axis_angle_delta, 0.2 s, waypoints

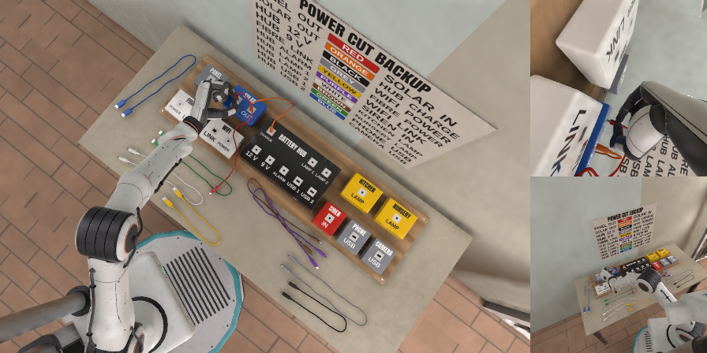R 680 488 82, 91 -20 -37, 21 98 0, 0, tips 24 53 155, 26 78 157, 9 64 89, -14 61 79, -31 59 72. Base. Camera 529 49 1277, 7 13 -99, 86 -51 0

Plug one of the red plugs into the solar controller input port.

position: 0.0 0.0 -0.1; thumb: 0.0 1.1 -0.6; index: 0.1 -0.9 -0.6; middle: 0.0 0.0 0.0; ring: 0.0 0.0 0.0; little: 0.1 0.0 0.0
